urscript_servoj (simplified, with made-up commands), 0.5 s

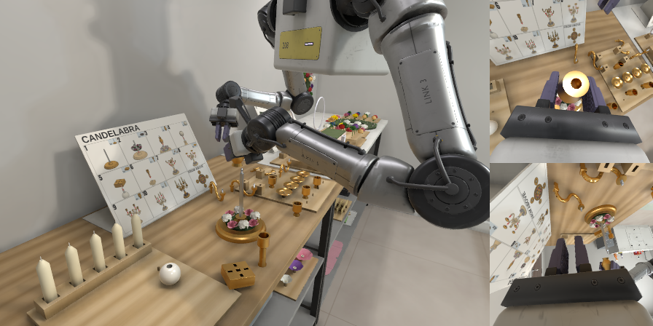R joints -38 23 12 140 52 -79 -49, 222 -255 201, 28 49 -82, -86 50 0, 15. L joints 3 40 -51 135 47 -48 158, 258 31 239, 14 -83 -54, -99 -17 1, 41. Torso joints 535. Base. Camera 484 715 473, -32 -88 -34, -94 33 2
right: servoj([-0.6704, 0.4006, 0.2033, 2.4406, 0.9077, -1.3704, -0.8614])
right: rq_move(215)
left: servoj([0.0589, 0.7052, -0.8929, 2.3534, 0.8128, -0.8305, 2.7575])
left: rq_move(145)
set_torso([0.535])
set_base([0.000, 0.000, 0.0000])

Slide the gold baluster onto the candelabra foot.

left: servoj([-0.0218, 0.6457, -0.8532, 2.3703, 0.7638, -0.8840, 2.7281])
left: rq_move(166)
set_base([0.000, 0.000, 0.0002])
